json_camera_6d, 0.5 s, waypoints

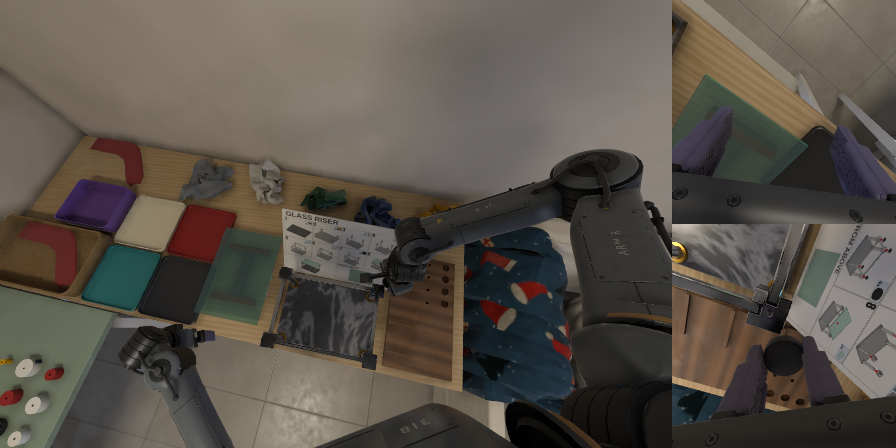R 160 174 762, 0 38 92, -34 -87 36, 36. L -420 348 746, 0 38 92, -96 27 -11, 94. Base. Head -17 68. Camera 1026, 0 -38 -92
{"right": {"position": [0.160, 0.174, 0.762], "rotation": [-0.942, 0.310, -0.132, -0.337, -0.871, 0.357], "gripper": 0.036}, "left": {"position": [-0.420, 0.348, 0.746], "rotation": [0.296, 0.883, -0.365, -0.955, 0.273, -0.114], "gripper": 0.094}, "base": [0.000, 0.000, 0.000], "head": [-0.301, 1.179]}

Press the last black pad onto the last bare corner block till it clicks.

{"right": {"position": [0.131, 0.200, 0.770], "rotation": [-0.943, 0.305, -0.130, -0.332, -0.872, 0.359], "gripper": 0.027}, "left": {"position": [-0.420, 0.348, 0.746], "rotation": [0.296, 0.883, -0.364, -0.955, 0.274, -0.113], "gripper": 0.094}, "base": [0.000, 0.000, 0.000], "head": [-0.300, 1.179]}
